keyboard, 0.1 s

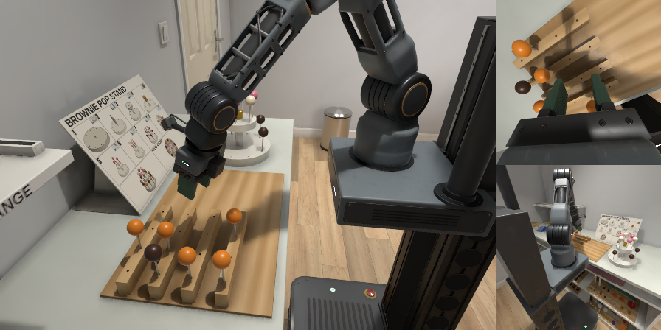R -117 369 552, -28 95 14, 48 1 88, 42. Base. Camera 539, -1 50 86, 100 1 0

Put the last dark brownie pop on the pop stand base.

> a11 r1 s24 e1
